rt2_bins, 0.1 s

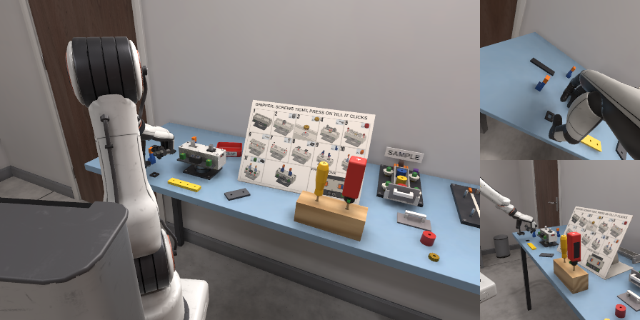R 593 159 871, 9 1 -100, 92 -38 8, 23, tips 24 35 155, 24 97 157, 9 62 105, -14 57 94, -31 55 85. Base. Camera -353 -218 1391, 89 6 -46, 8 -100 2

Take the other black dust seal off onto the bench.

0 130 118 141 128 128 128 214 128 128 128 128 128 128 128 128 128 128 128 128 128 128 128 128 128 128
